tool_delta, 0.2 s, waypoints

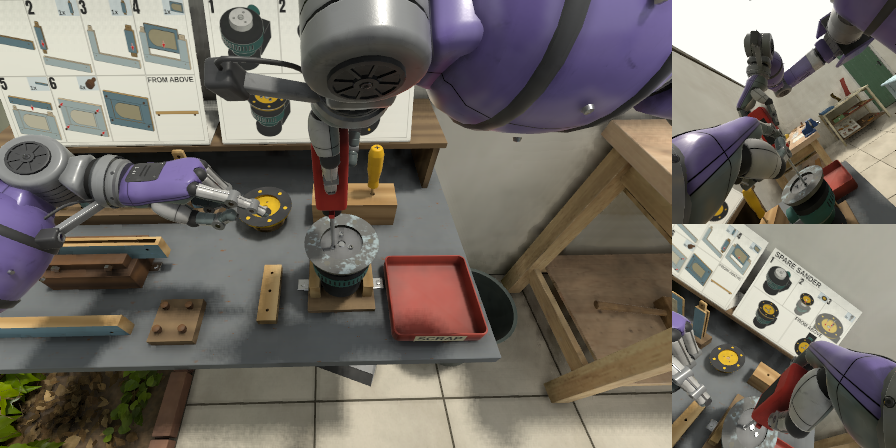R -7 247 292, -2 100 1, -2 -1 100, 35, tips 15 22 124, 21 72 125, 4 72 125, -12 65 122. L -140 325 269, 64 77 1, -77 64 -1, 0, tips 33 -78 94, 29 -110 121, 5 -40 64, -10 -38 59. Base. Head 0 50. Camera 561, 0 77 64, 100 0 0

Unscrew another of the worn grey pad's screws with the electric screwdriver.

R500500506501499500485t505542483i500473490m500485495r500498499 L499500500501500500500t500500500i500500500m500500500r500500500 B500500500
